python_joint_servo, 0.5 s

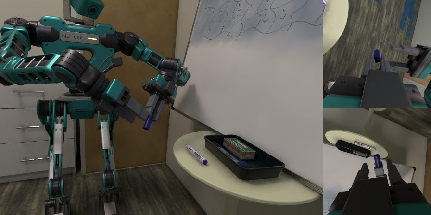R joints 62 -1 -56 53 -89 67 -87, 535 144 741, -8 79 -61, -86 -36 -36, 50. L joints 36 54 -39 109 69 -57 53, 516 193 735, 50 -50 -71, 8 -79 61, 17. Torso joints 7. Camera 1036 2 891, -89 39 -23, 38 92 7
right.servo_j([1.090, -0.010, -0.969, 0.927, -1.554, 1.172, -1.514])
right.gripper.move(0.050)
left.servo_j([0.636, 0.942, -0.682, 1.899, 1.207, -0.993, 0.921])
left.gripper.move(0.017)
torso.move(0.007)

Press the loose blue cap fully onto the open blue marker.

right.servo_j([1.085, -0.098, -0.988, 0.813, -1.564, 1.125, -1.576])
left.servo_j([0.637, 0.942, -0.683, 1.898, 1.207, -0.994, 0.920])
left.gripper.move(0.000)
